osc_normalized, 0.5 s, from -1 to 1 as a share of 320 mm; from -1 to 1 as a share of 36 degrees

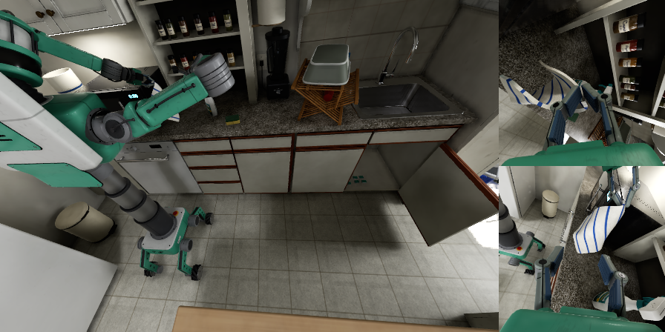R 433 -315 1180, 13 82 -55, 97 2 26, 59. L 522 -124 1202, 75 -22 -63, 61 -16 78, 3. Base. Camera -465 -813 1581, 65 14 -75, 8 -99 -12

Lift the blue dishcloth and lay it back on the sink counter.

[0.002, -0.058, -0.019, -0.055, 0.227, -0.282, -0.12, 0.044, -0.001, -0.004, 0.210, -0.039, -0.321, 1.00, 0.000, 0.000, 0.000]
